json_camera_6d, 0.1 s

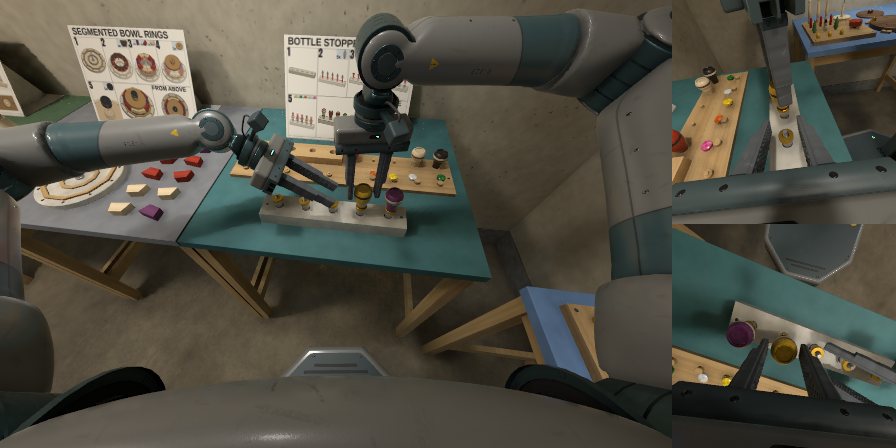R 62 -73 505, 0 60 80, -100 7 -5, 50. L -14 -72 523, 84 40 36, -13 80 -59, 42. Base. Camera 470, 0 -59 -80
{"right": {"position": [0.062, -0.073, 0.505], "rotation": [0.089, 0.800, -0.594, -0.996, 0.071, -0.055], "gripper": 0.050}, "left": {"position": [-0.014, -0.072, 0.523], "rotation": [0.526, -0.454, -0.719, -0.125, 0.795, -0.593], "gripper": 0.042}, "base": [0.000, 0.000, 0.000]}

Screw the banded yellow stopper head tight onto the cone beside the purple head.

{"right": {"position": [0.062, -0.073, 0.505], "rotation": [0.709, 0.566, -0.422, -0.706, 0.569, -0.423], "gripper": 0.050}, "left": {"position": [-0.014, -0.072, 0.523], "rotation": [0.526, -0.454, -0.719, -0.125, 0.795, -0.593], "gripper": 0.042}, "base": [0.000, 0.000, 0.000]}
